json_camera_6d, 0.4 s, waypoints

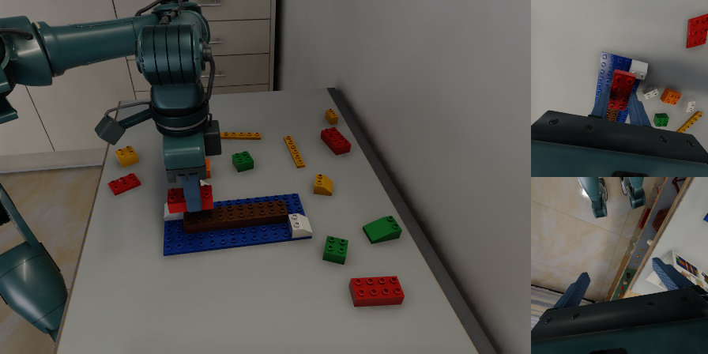R -393 62 190, -2 75 66, 73 -44 52, 110. L -104 24 547, -1 75 66, -17 -66 74, 30. Base. Camera 463, 2 -75 -66
{"right": {"position": [-0.393, 0.062, 0.190], "rotation": [-0.679, -0.493, 0.544, 0.734, -0.440, 0.518], "gripper": 0.110}, "left": {"position": [-0.104, 0.024, 0.547], "rotation": [-0.986, 0.101, -0.131, -0.165, -0.656, 0.737], "gripper": 0.030}, "base": [0.000, 0.000, 0.000]}

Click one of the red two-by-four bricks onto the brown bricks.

{"right": {"position": [-0.393, 0.061, 0.190], "rotation": [-0.679, -0.493, 0.544, 0.734, -0.440, 0.518], "gripper": 0.110}, "left": {"position": [-0.105, 0.039, 0.557], "rotation": [-0.986, 0.102, -0.132, -0.166, -0.654, 0.738], "gripper": 0.021}, "base": [0.000, 0.000, 0.000]}
